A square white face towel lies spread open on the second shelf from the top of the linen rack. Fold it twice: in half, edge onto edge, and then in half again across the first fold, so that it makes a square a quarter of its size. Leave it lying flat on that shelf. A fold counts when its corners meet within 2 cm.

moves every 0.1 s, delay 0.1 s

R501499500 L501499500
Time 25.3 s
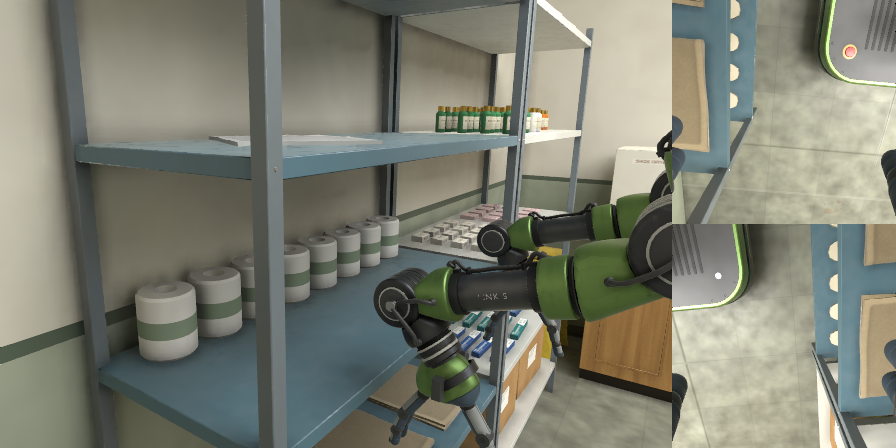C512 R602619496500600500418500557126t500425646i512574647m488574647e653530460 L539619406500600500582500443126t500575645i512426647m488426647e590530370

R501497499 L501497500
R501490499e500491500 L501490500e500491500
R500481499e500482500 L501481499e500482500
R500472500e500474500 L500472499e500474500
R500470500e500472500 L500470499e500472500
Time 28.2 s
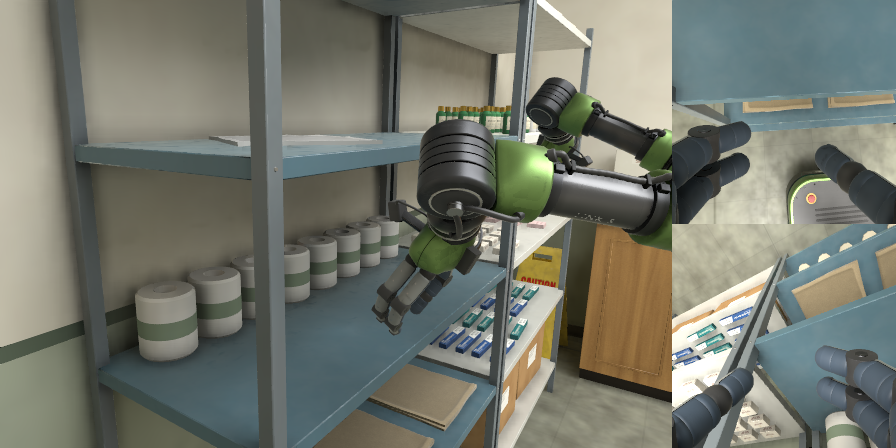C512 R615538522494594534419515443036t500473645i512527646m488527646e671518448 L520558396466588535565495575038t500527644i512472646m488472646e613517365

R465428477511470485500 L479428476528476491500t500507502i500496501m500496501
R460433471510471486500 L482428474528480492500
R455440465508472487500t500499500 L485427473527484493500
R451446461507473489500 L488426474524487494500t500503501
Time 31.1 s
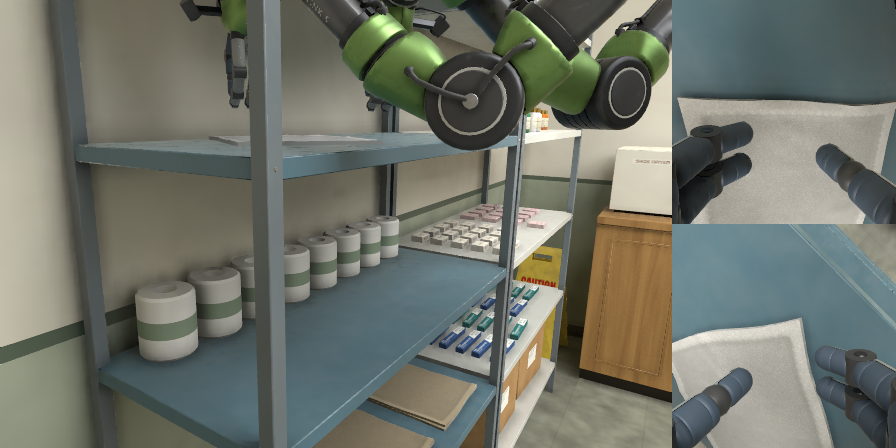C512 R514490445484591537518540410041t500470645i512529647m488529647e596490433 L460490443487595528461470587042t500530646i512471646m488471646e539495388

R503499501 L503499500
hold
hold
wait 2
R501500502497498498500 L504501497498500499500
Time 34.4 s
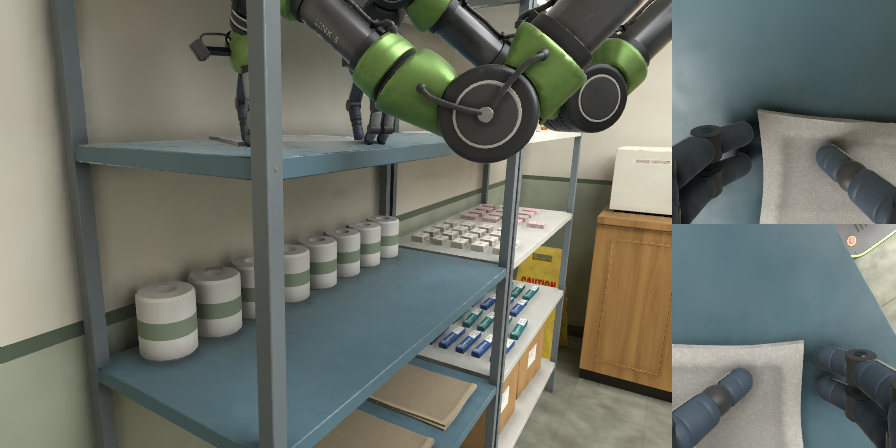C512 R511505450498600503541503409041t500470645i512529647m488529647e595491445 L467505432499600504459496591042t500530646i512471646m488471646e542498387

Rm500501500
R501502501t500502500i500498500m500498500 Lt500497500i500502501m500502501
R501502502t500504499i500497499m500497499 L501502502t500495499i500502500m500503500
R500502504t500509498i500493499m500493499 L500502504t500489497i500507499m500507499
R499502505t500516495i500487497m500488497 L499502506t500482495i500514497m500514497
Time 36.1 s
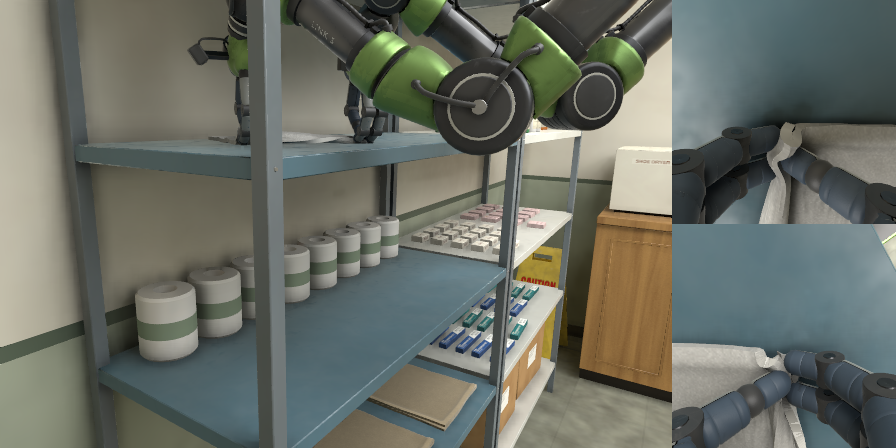C512 R509506455498600503541503409000t500495640i512509644m488508643e594491447 L466506436499600504459496591000t500506640i512490644m488490644e541496389

Rt500511495i500487495
Lm500513495
Rt500512494m500487495 Li500513495
Ri500487494 Lm500514495
hold
R500501503502500500500 L501500502502500501500
R500495504505500502500 L500495502505500502500t500486493
R498487507509500504500 L499487505509500504500m500514494
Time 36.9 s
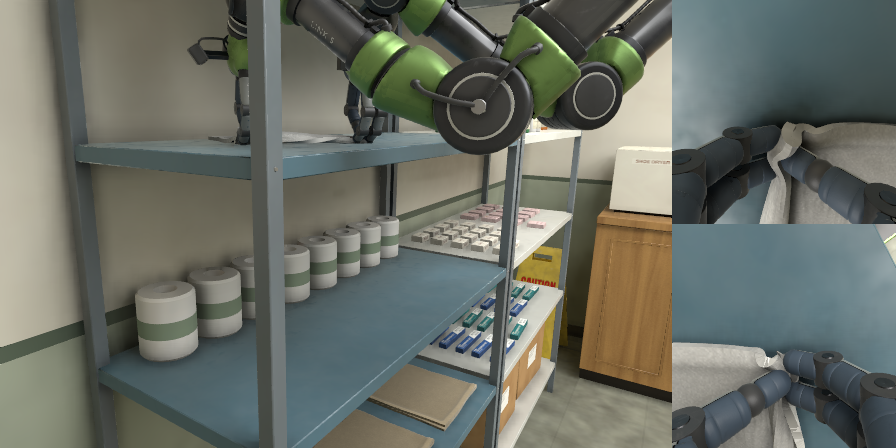C512 R509506455498600504541504409000t500495640i512508644m488507644e594490447 L465506436498600504459495591000t500506641i512491644m488490645e541496389

R497478510514500506500i500486494 L498477507513499506500i500514494
R497472514517500508500 L498470511516499508500m500514494
R496470519519500508500t500512494m500488494 L497469516518499509500
R495474524517500508500 L495474522517500508500
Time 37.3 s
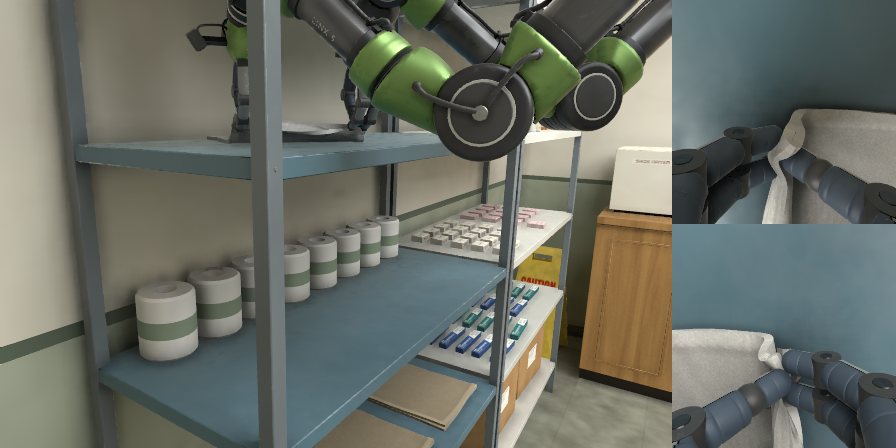C512 R507499459492598519541520411000t500496640i512507645m488506644e594491445 L464499440492598519459480589000t500507641i512491644m488490645e542497387

R493480529514500506500t500513494 L492481528514500506500
R490488533509500505500 L490488533509500504500
R489496537m500487494 L489495537
R489502536501500501500i500486493 L489501535m500514494
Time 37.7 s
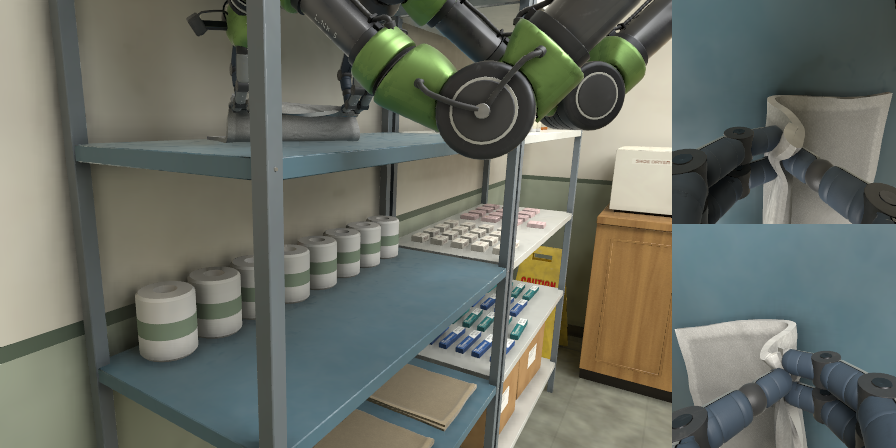C512 R504493468485593533539536415000t500496641i512507645m488506644e594490445 L461493449486593533461464585000t500507642i512491644m488491645e542497388

R491505531499500500500t500513493 L491505531499500500500
R494506525498500499500 L493506525
R496506518 L496506518498500500500
R498504512 L498504511
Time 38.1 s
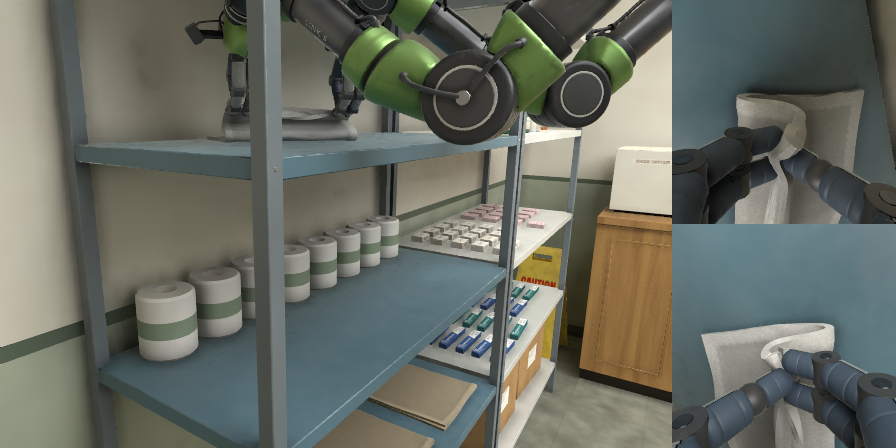C512 R500495479486594532539535415000t500496641i512507645m488506644e592489450 L457495459486594532461465585000t500507642i512491644m488491645e539493393

R500503506499500500500 L500502506499500500500
hold
hold
hold
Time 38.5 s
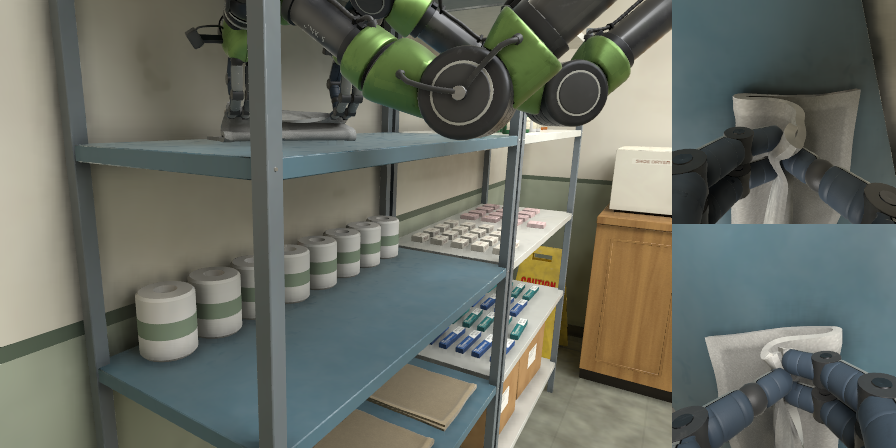C512 R500496481486594531539534414000t500496641i512507645m488506644e592489452 L456496461486594531461466585000t500507642i512491644m488491645e539492394

hold
R500500506499500499500 L500500504499500500500
R497501511497500499500 L498501508497500499500
R493502519495500498500i500485493 L495503513495500498500
R491504523493500498500 L493504517493500498500
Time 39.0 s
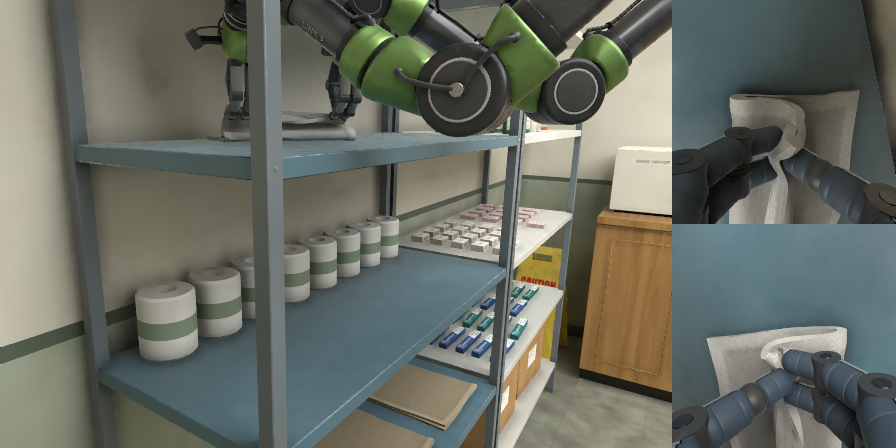C512 R499496482487595530539532414000t500496641i512507645m488506644e591488453 L456496462487595530461467586000t500507642i512491644m488491645e538491395

R490504523493500498500 L494504517493500498500
R492503520494500499500i500486493 L495502514494500499500i500513494
R496502513t500505497i500493496m500494496 L498501509t500493497i500507497m500507497
R499500507t500490503i500506500m500507501 L499500505499500500500t500507501i500494500m500495500
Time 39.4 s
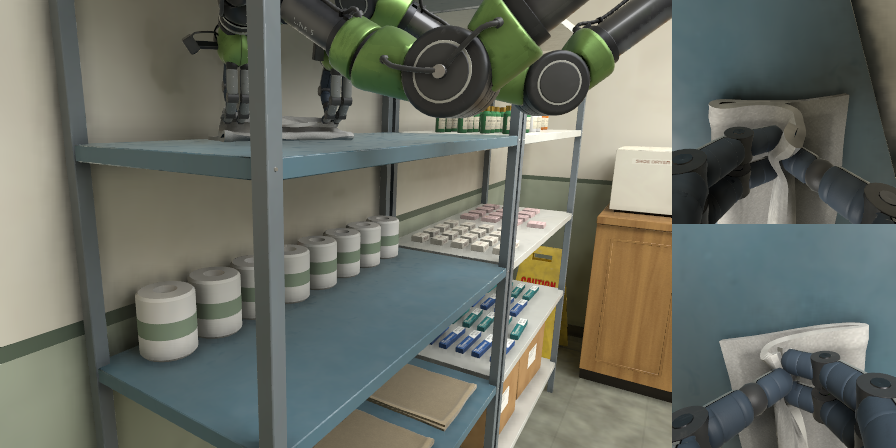C512 R495498490489597522540525412000t500497641i512507645m488506645e588485458 L453498467489597523460475588000t500507642i512491645m488491645e535486400

R501500503502500501500t500480505i500516502m500516502 L500500503501500501500t500517504i500486502m500487502
R500500503503500501500t500478505i500518502m500519503 L500500503503500502500t500519504i500485502m500485502
R500501504504500502500t500486503i500513502m500513502 L500501504504500502500t500515503i500488502
R499501506504500502500 L499501505504500502500t500506501i500495501m500495501
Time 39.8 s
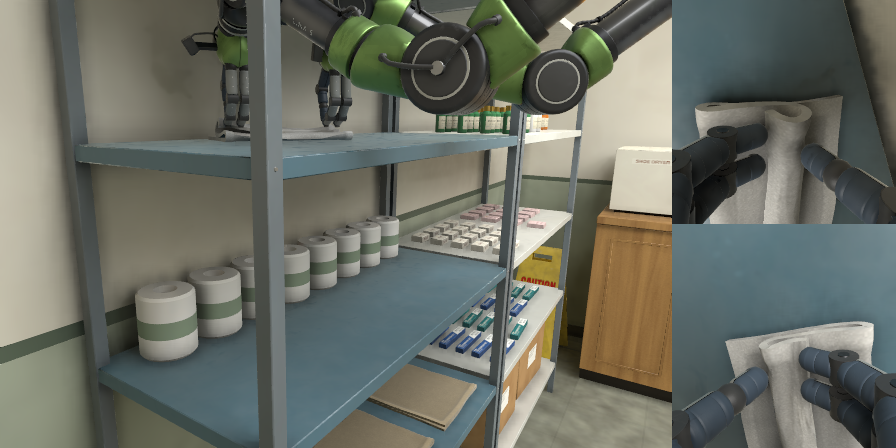C512 R495498491489596524540526412026t500478645i512521646m488521646e588484459 L453498469488596524460474588027t500522645i512479646m488479647e535485401

R499502507504500502500 L498501506504500502500t500501500m500499500
R498501508504500502500 L499501507504500502500
R497501509504500502500 L499501507504500502500
R496499512504500502500 L499500508504500502500
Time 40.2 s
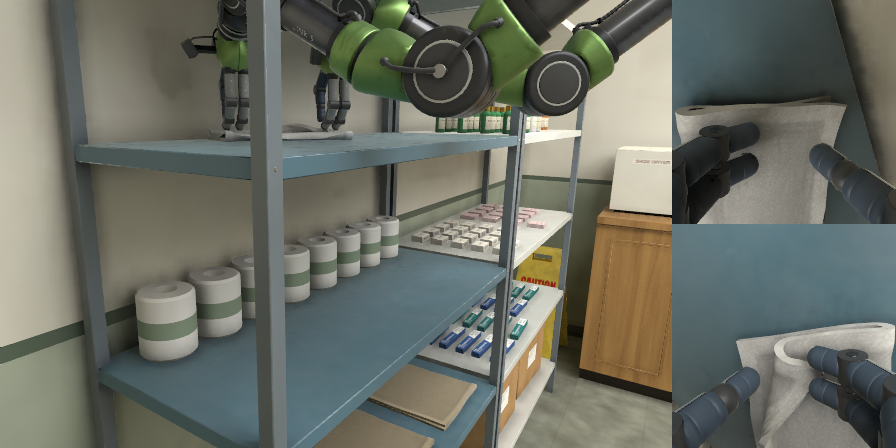C512 R493499493487595528539531413031t500475646i512524647m488524647e588485459 L451499471486595528461469587033t500526645i512476647m488476647e535486400

R494499516504500502500 L497499509504500502500
R492498520504500503500 L496498511504500502500
R490499523504500503500 L495498513504500502500
R490499524504500503500 L496498513504500502500
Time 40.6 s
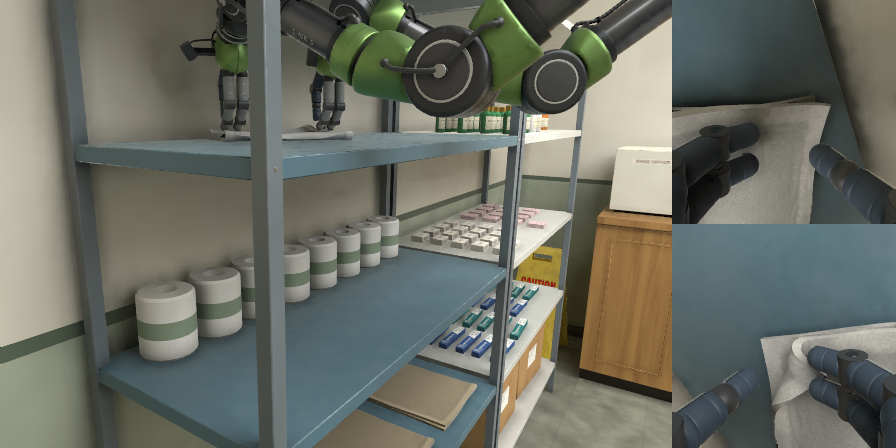C512 R491499498484593532538536415031t500475646i512524647m488524647e588484460 L450499474484593532462464585033t500526645i512476647m488476647e535486400

R491499522503500502500 L496499512503500502500
R493498518503500502500t500504500i500496500m500496500 L497497510503500503500t500504500i500496500m500496500
R497494511501500502500t500506499i500496499m500496499 L499494507502503503500i500495500m500495500
R501491504499500502500t500503500i500496500m500497500 L501491503500506504500t500504500
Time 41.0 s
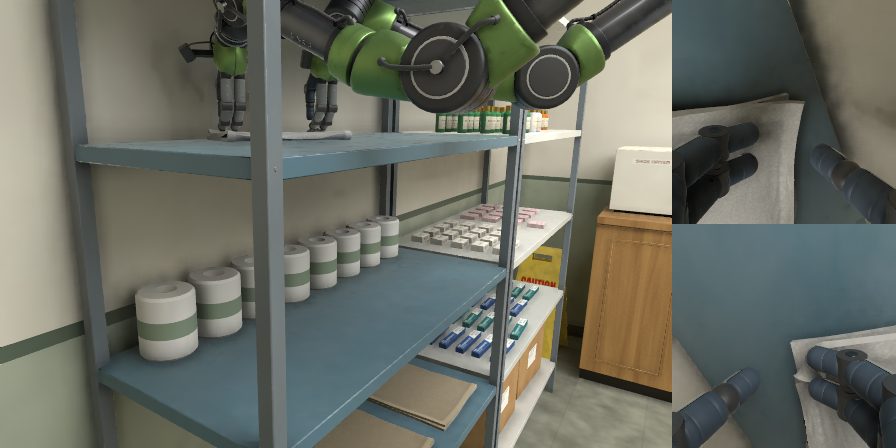C512 R487499505482592536537540416028t500477646i512523647m488522647e586482462 L448499478482592536463460584036t500527645i512474647m488475647e535485402

R505485498495500503500t500506498i500495499m500495499 L501486500498510505500
R507483495493500503500t500499500i500499500m500499500 L502483498497513506500
R509485494491500504500t500499500 L502484498496517507500
R510489493490500504500 L502488498496520507500
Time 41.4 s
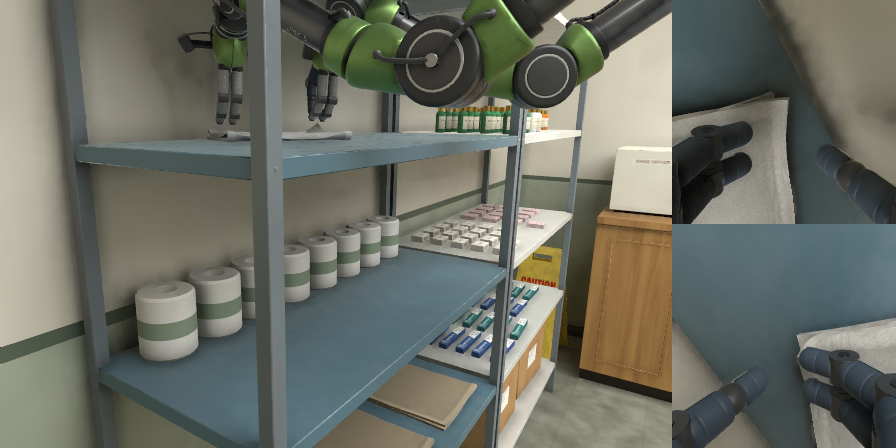C512 R488495505480593531536537414021t500481645i512519646m488519646e586482463 L448495478481591536475460588042t500530646i512471647m488471647e533483402

R510494493490500504500 L502493497495521508500
R509496493490501504500m500501500 L502497497495521508500
R509498493490501504500 L502498497495521509500
R509498493490501504500 L502499497496521508500
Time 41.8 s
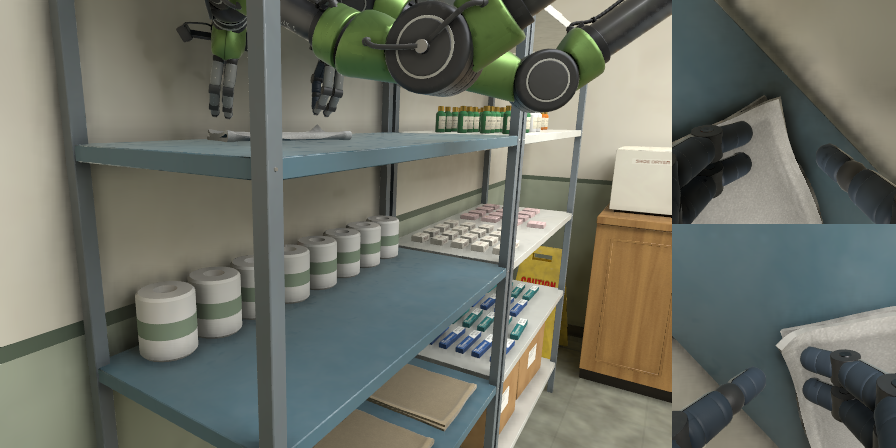C512 R490493502475595521534529410023t500479645i512519646m488520646e587483465 L447493477481592535499464593042t500530646i512471647m488471647e530479402

R510499492490500504500 L503499497496521508500
R510499492490500504500 L502499497495521508500
R510500492490500504500 L503499497495522509500
R510499492490500505500 L502499498495522509500
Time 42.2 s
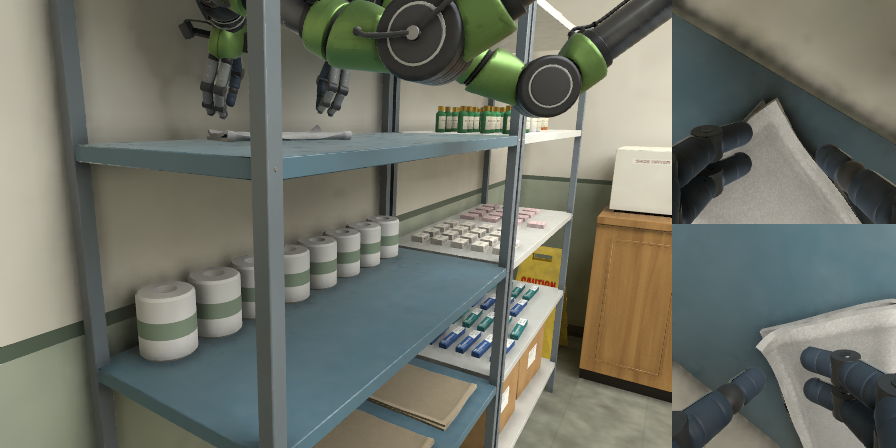C512 R493493499471595510533520408023t500479645i512519646m488520646e589485466 L448493476481592535525470592042t500530646i512471647m488471647e527476402

R510500493490500505500 L502499498495521509500
R510500493489500505500 L502499498495521508500
R510500492489501504500 L503499497495521508500
R510500492488501504500 L503499497495521508500
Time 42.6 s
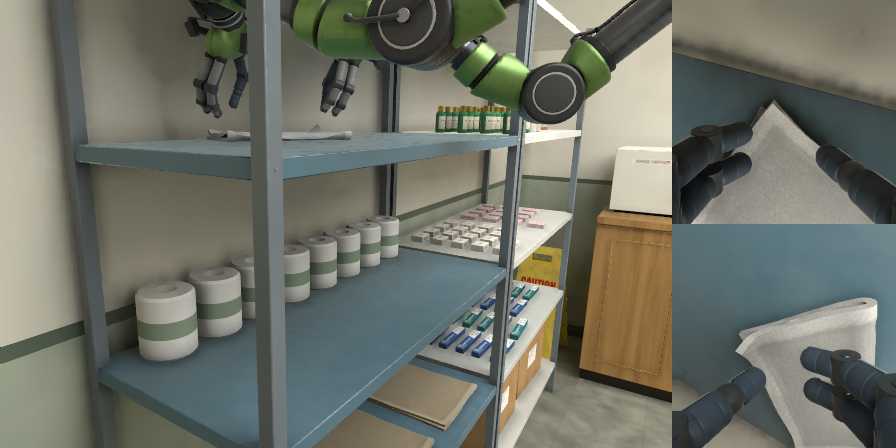C512 R495493497466594499532511406023t500479645i512519646m488520646e592488467 L447493475480592535549478584042t500530646i512471647m488471647e524471402

R510500491489500505500 L503500497495521509500
R510499491488500505500 L502500497495521509500
R511499491488500505500 L503500497495521509500
R511500491488500505500 L503500497495521508500
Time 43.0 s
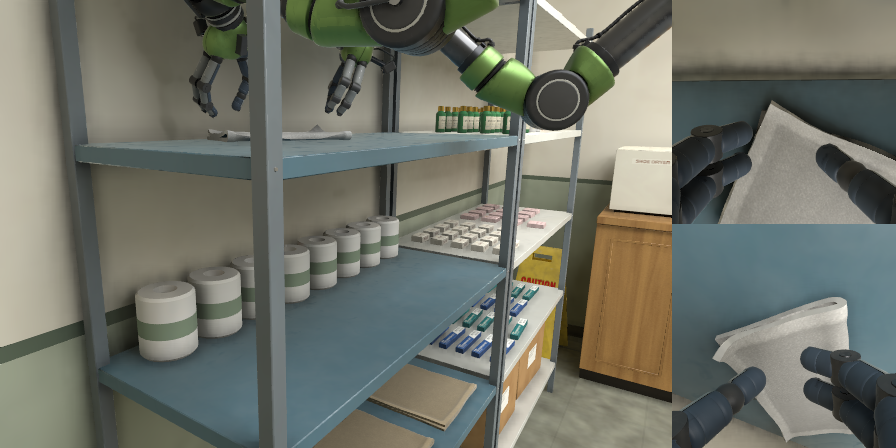C512 R498493493461591487531500405023t500479645i512519646m488520646e595491469 L447493474479591535570489571042t500530646i512471647m488471647e522466403

R510500492489500505500 L503500498496519507500
R509500493490500504500 L502500498496517506500
R507500494492500503500 L502500498497514505500
R506500495494500502500 L502499498498510504500
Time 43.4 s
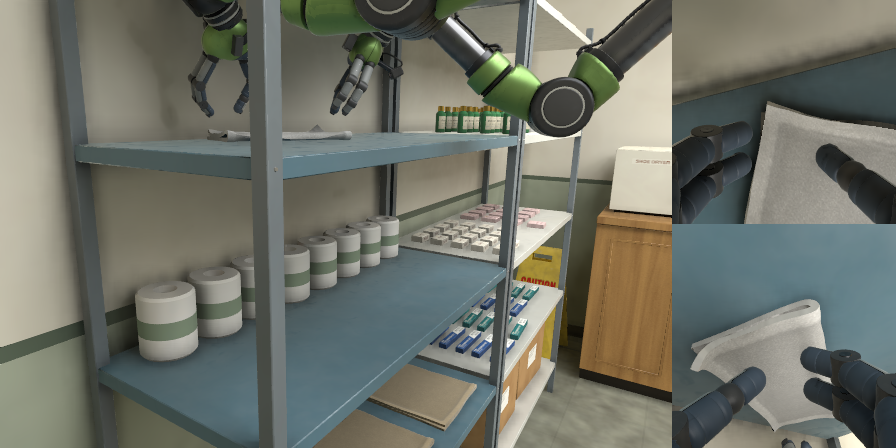C512 R500493491456587477531490405023t500479645i512519646m488520646e598494470 L448494474479591535584498555042t500530646i512471647m488471647e520461405

L503499499499506503500
hold
hold
hold
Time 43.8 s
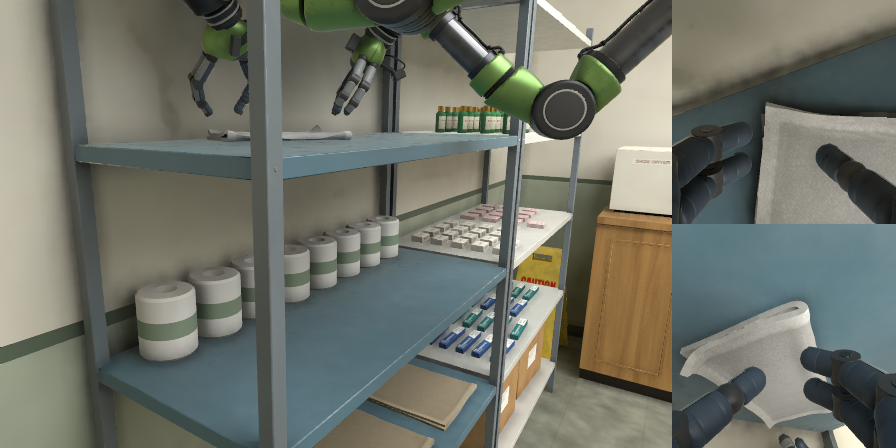C512 R501493489455585473531487406023t500479645i512519646m488520646e600495471 L448494473479591535588501548042t500530646i512471647m488471647e520460405

hold
hold
L502499499
L503499499
hold
L503499499
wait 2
R499501498500500501500t500491500i500509500m500509500 L503500499499500500500
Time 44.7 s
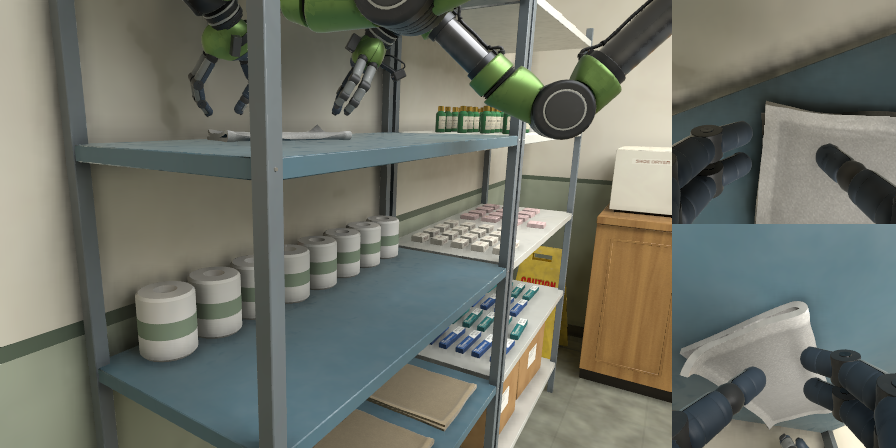C512 R501493489455585473531487406023t500479645i512519646m488520646e600495471 L448494473479591535587501548042t500530646i512471647m488471647e520460405

R495504496501499502500t500484500i500517500m500516500 L505501499498500500500
R489509494502497502500i500515500 L507502499497499499500
R484513494504496503500t500491500 L509504499496499499500
R482515498504496503500 L510507499494498499500
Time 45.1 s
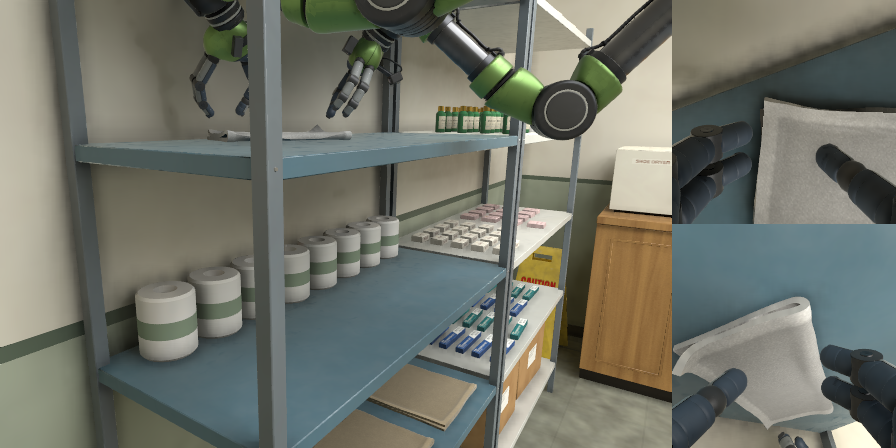C512 R498495488454585474533488406051t500465645i512534647m488534647e600495470 L449495473479592533587502549042t500530646i512471647m488471647e520460406

R483514504503497503500 L512510498493498498500
R489511514 L513511498493498498500
R495507521501499501500 L513512499493498498500
R500505523 L511513499494499499500
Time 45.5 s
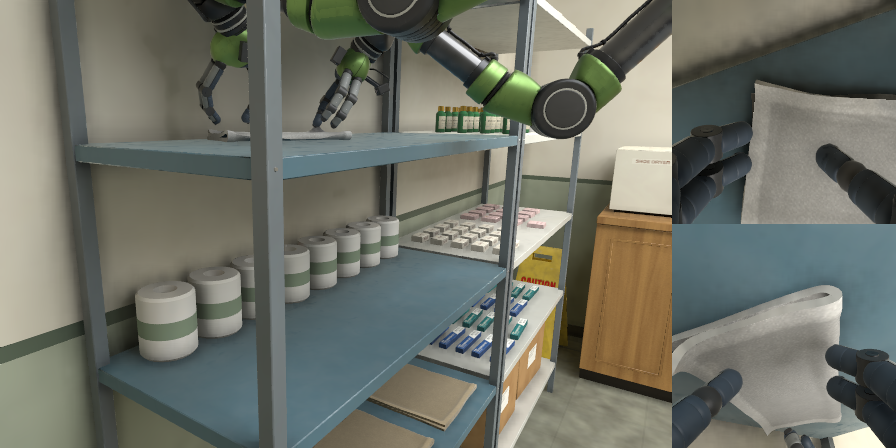C512 R493500490453585475536492407055t500463645i512536647m488536646e599495470 L452498472481595526586504550042t500530646i512471647m488471647e522462407

R503505519 L509513500496499499500
R503506514 L507512499
R503507507 L505510499
R502505503 L503506499499500500500
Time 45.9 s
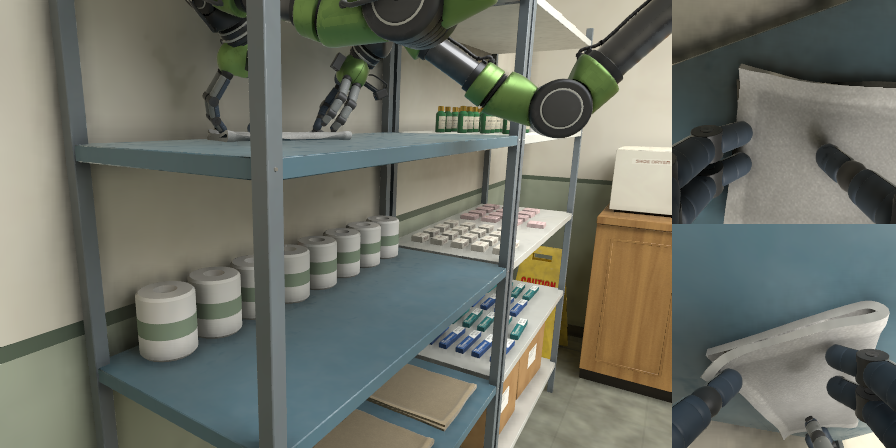C512 R493502496453585475537493407055t500463645i512536647m488536646e599494473 L454503472481596521586505551042t500530646i512471647m488471647e523464408

hold
hold
hold
R501500500
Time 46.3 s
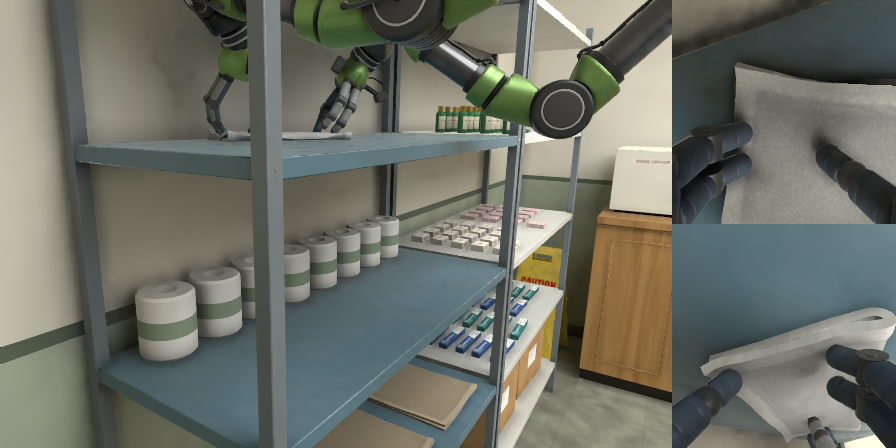C512 R493503497453585475537493407055t500463645i512536647m488536646e600495473 L454504472481596521586506551042t500530645i512471647m488471647e523464408

R501501500 L502501499
R501503500 L502502499
R502504500
R502505500 Lt500497500i500503500m500502500
L504502500t500494499i500505499m500504499
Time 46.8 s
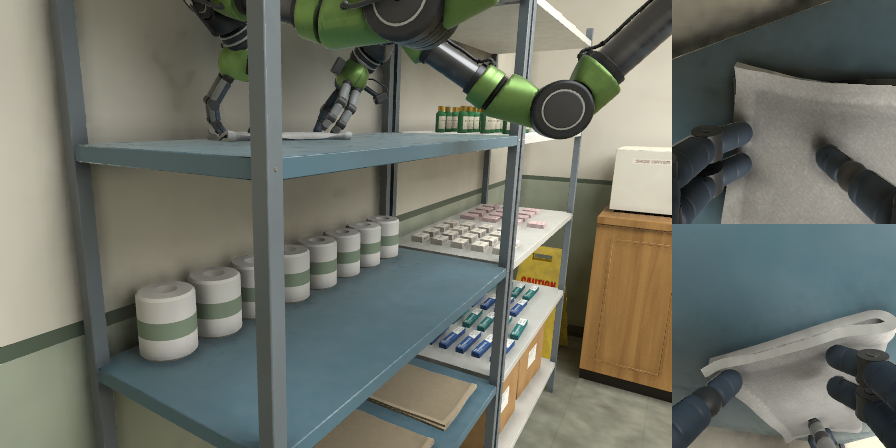C512 R493504497453584475536493407055t500463645i512536646m488536646e600495473 L454504472481596521586506551042t500530645i512471647m488471647e523464408

R501504500t500499500i500501500 L505503501t500488497i500510498m500510498
L506503502t500480493i500516495m500516496
L506502503t500477491i500518494m500518495
Ri500501501 L506501503t500482493i500515495m500516496
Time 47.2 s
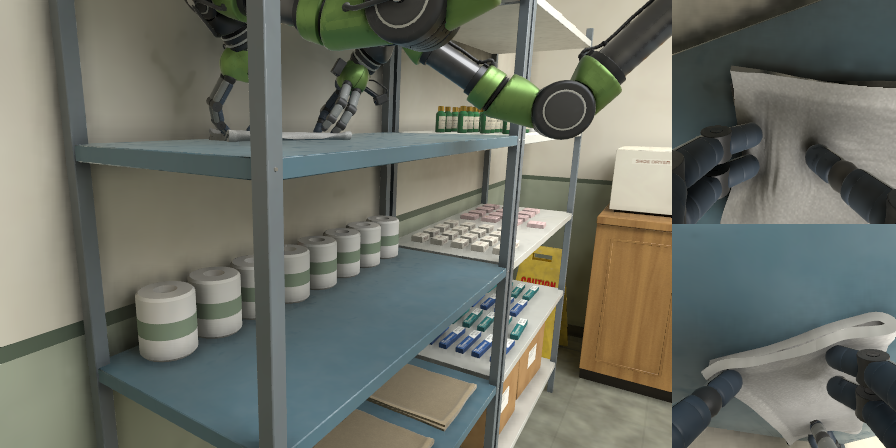C512 R493504497452584475536493407055t500463645i512536646m488536646e600495473 L455504472481596521586506551023t500519643i512480645m488479645e524465408

L506501503t500489496i500511497m500511497
L506501503t500492498m500509498
L506502503i500508499m500509498
Rt500498501 L507502503t500490497i500509498m500511497
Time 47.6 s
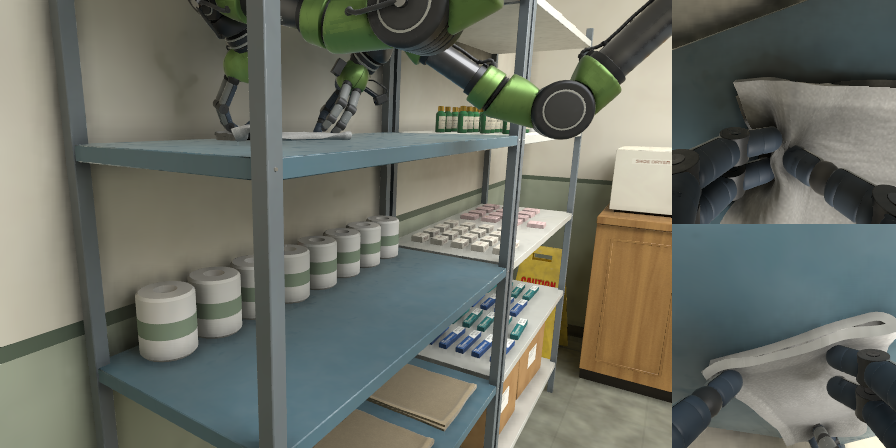C512 R493504497452584475536493407055t500463645i512536646m488536646e600495473 L456505473481596521586506551002t500508639i512490642m488488643e525466408

L507503503t500489496i500510497m500512496
L507503503t500488495i500511496m500513496
L506503503i500512495
Ri500502501 L505504502t500488494m500514495
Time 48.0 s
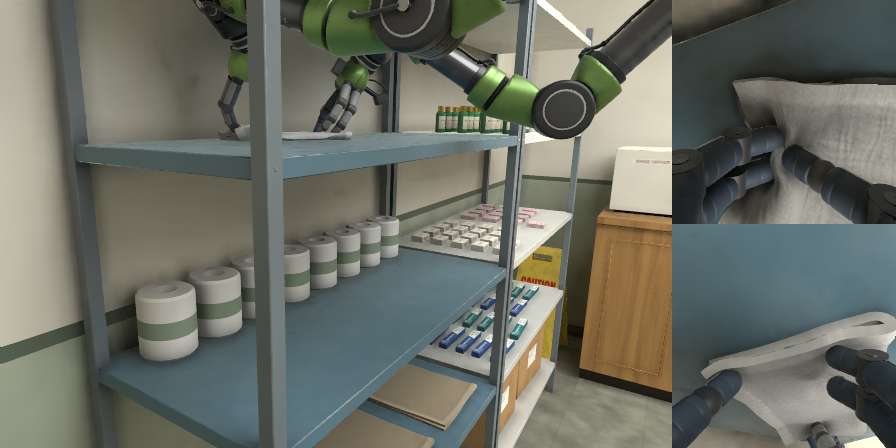C512 R493504497452584475536493407055t500463646i512535646m488536646e600495473 L458505474481596521586506551001t500507640i512491644m488489644e526467409

Lt500487494
Rt500498500
hold
Li500512495
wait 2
L501497501502500497500m500514495
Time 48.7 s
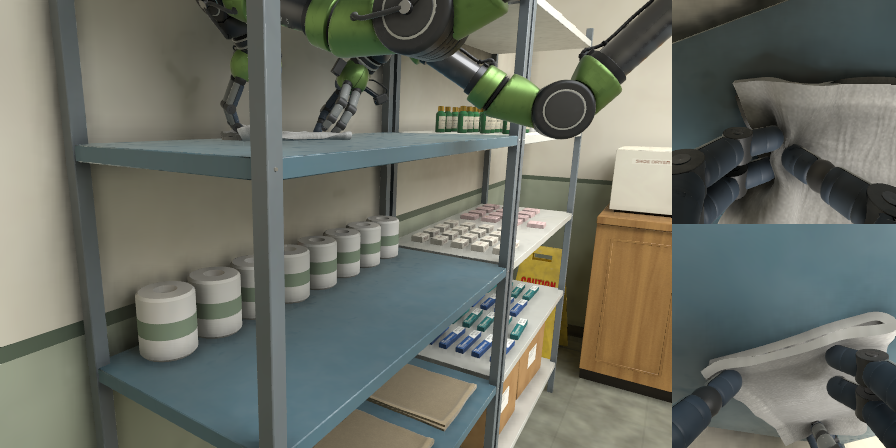C512 R493504497452584475536493407055t500463646i512536647m488536646e600495473 L459505474481596521586506551000t500507641i512491644m488489644e526468409

L502494501504500493500
Ri500503500 L504487503507499488500
L506481505509499485500m500514494
L513477510510500484500t500486493i500513495m500514494
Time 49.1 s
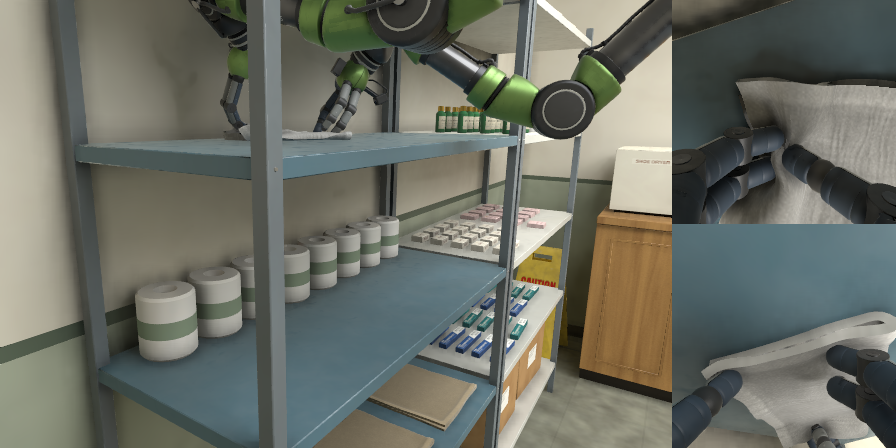C512 R493504497452584475536493407055t500463646i512536647m488536646e600495473 L459503475489596525586497551000t500507641i512491644m488490645e524465409

L520479513509500485500
Rt500497500 L527485517507500489500
Ri500502501 L530493519m500514494
L530498519t500485493
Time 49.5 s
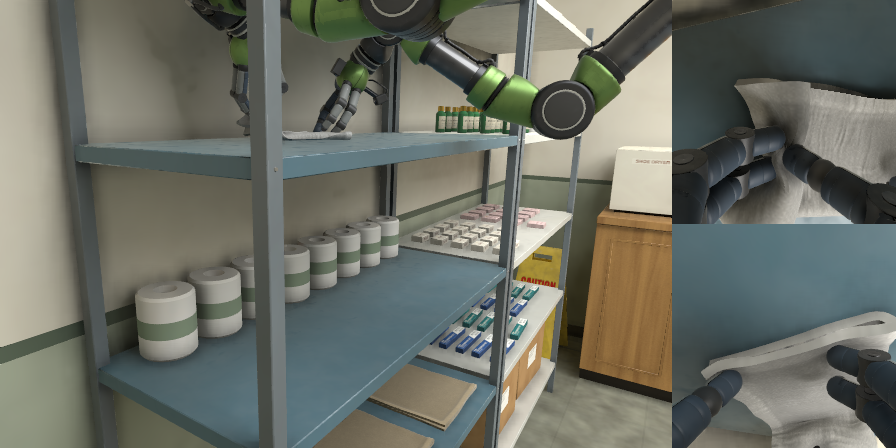C512 R493504497452584475536493407056t500463645i512536646m488536646e600495473 L466496480504594534584479550000t500508641i512492644m488490645e522462408

Ri500502501 L527501517
L522503513m500514494
L516504509i500513494
L510503505t500485492m500515493
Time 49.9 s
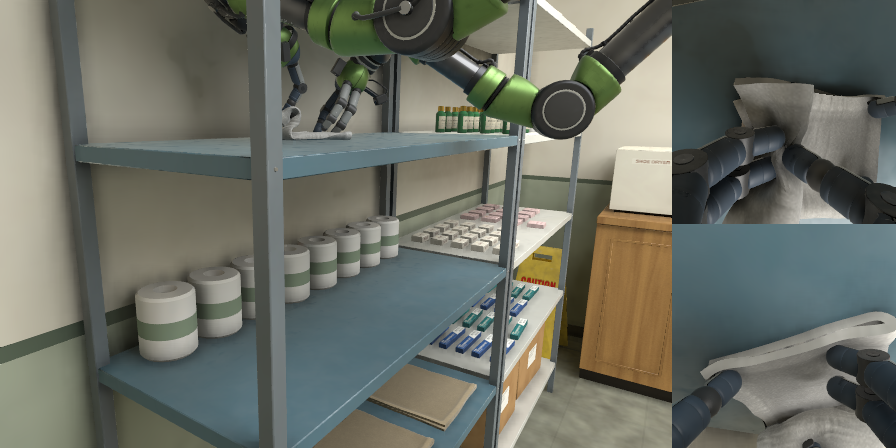C512 R493504497452584475537493407056t500463645i512536646m488536646e600495473 L474497485505594534583478550000t500508642i512492644m488490645e527468410

L505501502
hold
hold
hold
Ri500502501
L501500500
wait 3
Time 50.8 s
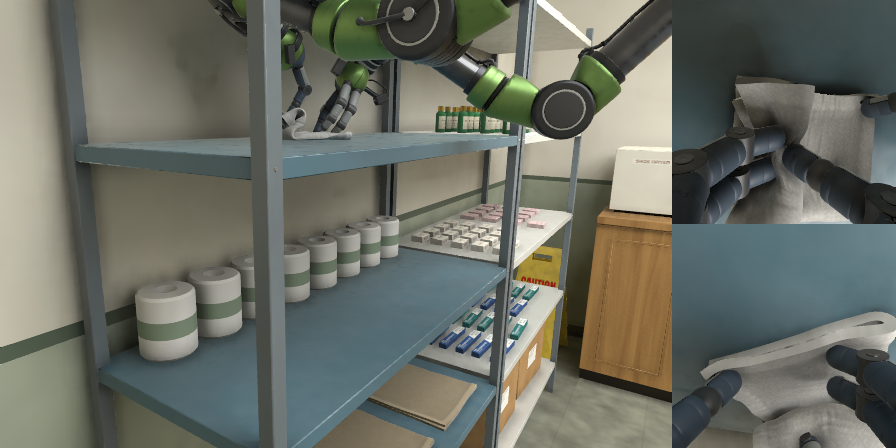C512 R493504497453584475537493407056t500463645i512536647m488536646e600495473 L475498486505594534583477550000t500508642i512492644m488490645e528469411

L505499502499500502500
L510499504498500503500
L514499507497500505500
L515499508497500505500
L512499506t500492496i500506497m500508496
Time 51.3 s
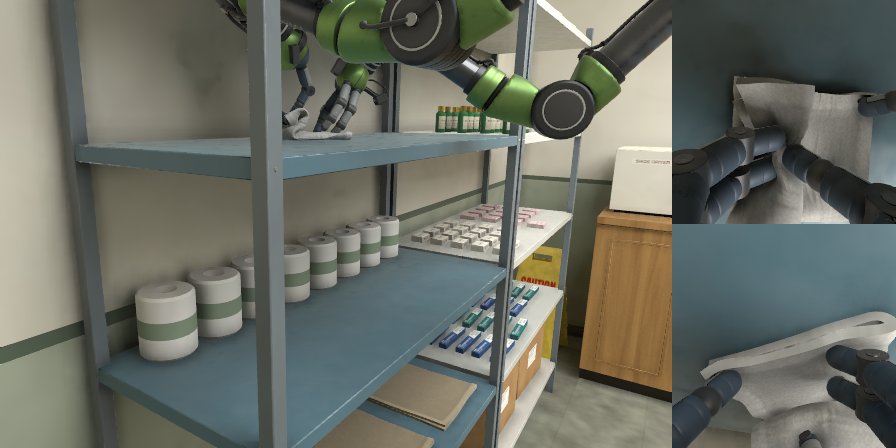C512 R493504497453584475537493407056t500463645i512536647m488536646e600495473 L477498487502594533584481551000t500508642i512492644m488490645e530471412

R502503500 L508499504t500506502i500494501m500496500
R504498498501500501500 L505498502501500499500t500516504i500485502m500487502
R507492496503500503500 L505497502502500498500t500518504i500484502m500486502
R518483488505499506500 L506496502502500497500t500515502
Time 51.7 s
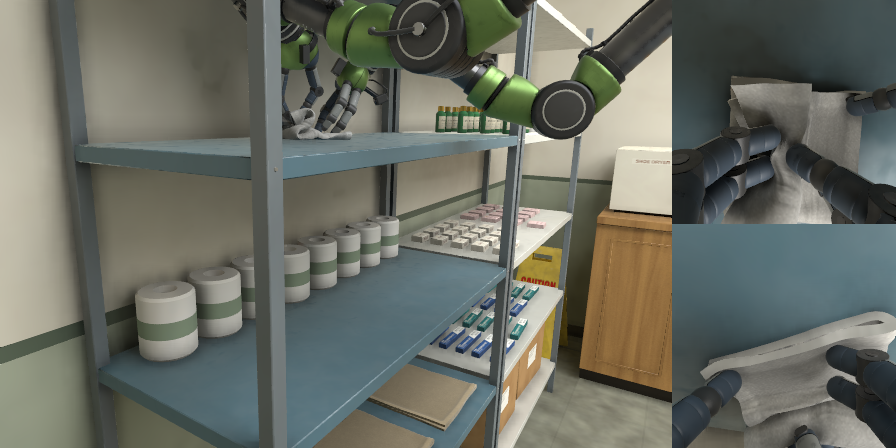C512 R493504497452584475536493407056t500463645i512536647m488536646e600495473 L480497488499595531585484551010t500513643i512487645m488486645e532473413

R531475479507499509500i500503500 L508495503502500496500t500506500i500495500m500495500
R543470470508499512500t500501500i500501500 L509494503502500496500t500501500i500499500m500499500
R551469466509499513500t500502500i500499499 L510494503503500496500
R553470465510498514500 L512496504503500496500
